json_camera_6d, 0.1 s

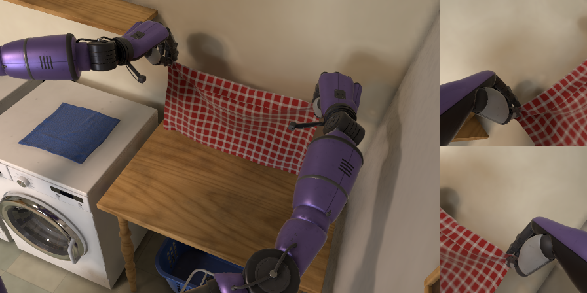R 350 -158 1353, 3 12 99, 20 -97 11, 0, tips 26 63 216, 36 87 219, 7 84 218, -22 88 213, -48 91 191. L -194 -341 1467, 26 21 94, -49 87 -5, 0, tips 27 -70 218, 37 -93 220, 7 -89 220, -22 -89 213, -48 -92 191. Camera 1222, 9 -70 -70
{"right": {"position": [0.350, -0.158, 1.353], "rotation": [-0.980, -0.192, 0.055, 0.197, -0.974, 0.109], "gripper": 0.000, "thumb": [0.026, 0.063, 0.216], "index": [0.036, 0.087, 0.219], "middle": [0.007, 0.084, 0.218], "ring": [-0.022, 0.088, 0.213], "little": [-0.048, 0.091, 0.191]}, "left": {"position": [-0.194, -0.341, 1.467], "rotation": [0.831, 0.449, -0.330, -0.491, 0.869, -0.053], "gripper": 0.000, "thumb": [0.027, -0.070, 0.218], "index": [0.037, -0.093, 0.220], "middle": [0.007, -0.089, 0.220], "ring": [-0.022, -0.089, 0.213], "little": [-0.048, -0.092, 0.191]}}

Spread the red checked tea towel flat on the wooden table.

{"right": {"position": [0.368, -0.200, 1.365], "rotation": [-0.978, -0.197, 0.071, 0.197, -0.980, -0.006], "gripper": 0.000, "thumb": [0.029, 0.080, 0.210], "index": [0.036, 0.073, 0.214], "middle": [0.007, 0.082, 0.216], "ring": [-0.022, 0.088, 0.213], "little": [-0.048, 0.092, 0.191]}, "left": {"position": [-0.178, -0.384, 1.477], "rotation": [0.831, 0.445, -0.333, -0.452, 0.890, 0.061], "gripper": 0.000, "thumb": [0.029, -0.097, 0.208], "index": [0.036, -0.078, 0.214], "middle": [0.008, -0.081, 0.216], "ring": [-0.022, -0.089, 0.213], "little": [-0.048, -0.092, 0.191]}}
